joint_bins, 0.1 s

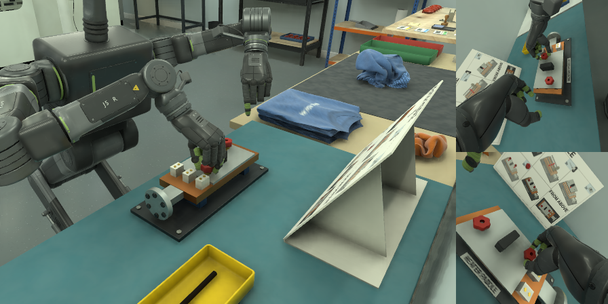R joints 98 32 -74 110 64 -84 55, 515 -45 935, 0 0 -100, 93 37 0, 13, tips 15 28 125, 15 67 126, 6 43 74, -10 40 66, -22 39 60. L joints 119 57 -87 112 104 -67 6, 467 162 1003, 0 0 -100, -62 79 0, 22, tips 15 -21 125, 15 -73 125, 6 -43 74, -9 -40 66, -22 -39 59. Torso joints 181. Base. Camera 991 -547 1375, -55 67 -50, 76 65 2

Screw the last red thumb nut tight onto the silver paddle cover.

130 122 126 128 121 113 153 0 129 135 125 129 121 126 128 128 127 128 129 126 129 128 126 128 128 128 128 128 128 128 58 128 128 128 128 128 128 128 128 128 128 128 128 128 128 128 128 128 128 128
